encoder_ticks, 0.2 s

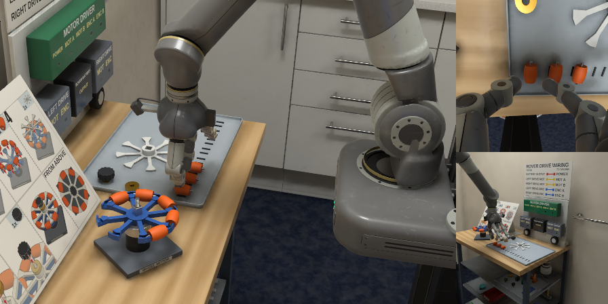R joints -4 16 -8 126 -17 44 83, 475 -45 866, 0 -9 -100, -6 -99 9, 28, tips 0 -27 176, 30 122 159, 0 25 178, -30 124 158. Torso joints 681. Camera 221 1160 1640, 12 -85 -51, -99 -16 5
2001,2229,1962,3485,1859,2550,2995,28,0,-27,176,30,122,159,0,25,178,-30,124,158,681

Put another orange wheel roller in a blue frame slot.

2001,2236,1962,3485,1862,2541,2997,28,0,-27,176,30,126,156,0,24,178,-30,124,157,681
